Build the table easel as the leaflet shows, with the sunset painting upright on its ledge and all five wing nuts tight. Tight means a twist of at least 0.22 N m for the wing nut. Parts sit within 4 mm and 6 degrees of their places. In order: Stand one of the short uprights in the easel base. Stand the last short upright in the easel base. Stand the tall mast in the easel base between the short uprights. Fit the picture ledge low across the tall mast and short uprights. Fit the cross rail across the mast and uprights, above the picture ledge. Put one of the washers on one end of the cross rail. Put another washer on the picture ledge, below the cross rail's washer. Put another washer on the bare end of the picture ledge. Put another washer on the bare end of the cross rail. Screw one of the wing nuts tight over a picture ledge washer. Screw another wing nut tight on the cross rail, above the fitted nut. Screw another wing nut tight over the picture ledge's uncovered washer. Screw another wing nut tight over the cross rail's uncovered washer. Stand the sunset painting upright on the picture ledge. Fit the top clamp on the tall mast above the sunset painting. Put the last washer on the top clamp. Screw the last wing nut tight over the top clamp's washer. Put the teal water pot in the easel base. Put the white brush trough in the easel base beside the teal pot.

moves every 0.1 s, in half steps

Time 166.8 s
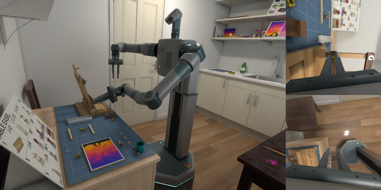C518 R442580616500600500596500528030e450512700 L416605521418527450481404480014e520581485

L502498498393536434500
L502498498424526453500
hold
hold
hold
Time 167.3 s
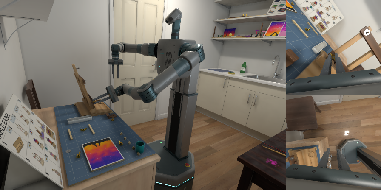C518 R442580616500600500596500528030e450512700 L416605521418527450454416530014e513571481

hold
L502498498498500498514
L502498498498500498511
hold
L511494507
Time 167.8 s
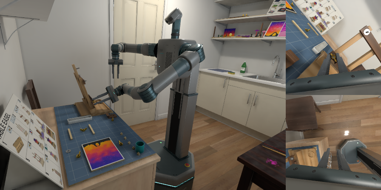C518 R442580616500600500596500528030e450512700 L416605520418528450453417531025e513570481

L527490514
L541486512
L549486494
L556486457502500500500e529492444
L568488414504500500500e550486410
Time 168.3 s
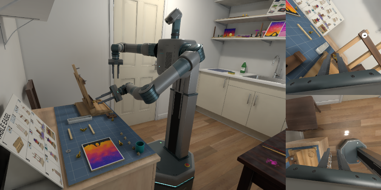C518 R442580616500600500596500528030e450512700 L424603519418528450453417531025e515571478

L579492381513498491500e573476380
L589500363524496478500e591466364
L591506356535494463500e601452361
L593510356544492454500e607438363
L593514356549490444500e608424371
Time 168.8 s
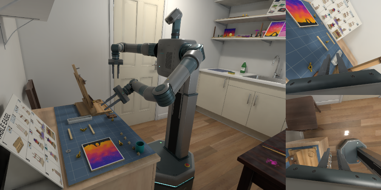C518 R442580616500600500596500528030e450512700 L442604491428554456436424513025e533563451

L593514358552488440500e607414383
L595514358552486434500
L595514360554486433500
L595514360554484431500
L593512360552484432500
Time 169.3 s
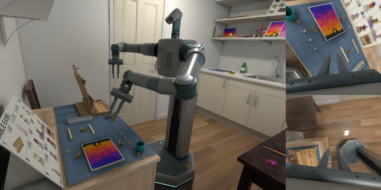C518 R442580616500600500596500528030e450512700 L461608462466591478409462484025e553546431

L591512362548482436500
L587512361543482442500
L574512372532484455500
L558512387518488474500
L539516419
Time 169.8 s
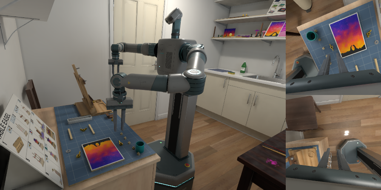C518 R442580616500600500596500528030e450512700 L475611435499600500405499468025e560538426

L525524450
L514522479
L505516492
L502506498
L502502500500500500500
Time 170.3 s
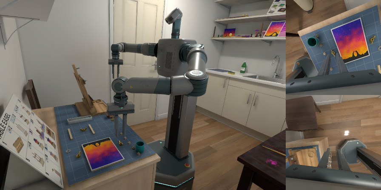C518 R442580616500600500596500528030e450512700 L478615431500600500405500468025e562539426

hold
hold
L502514502
L502530502
L504552502500502500500
L504560500
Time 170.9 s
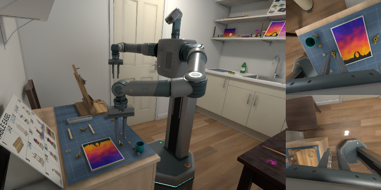C518 R442580616500600500596500528030e450512700 L478620431500600500405500468025e562541426

L504558500
L504546500
L502530500
L502518500500500502500
L502510502
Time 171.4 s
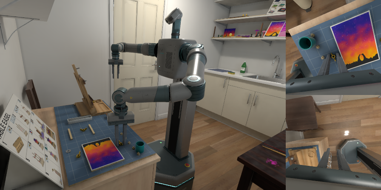C518 R442580616500600500596500528030e450512700 L478628431500600500405500469025e562546428

L502504500
hold
hold
L502498500500500500475
hold
hold
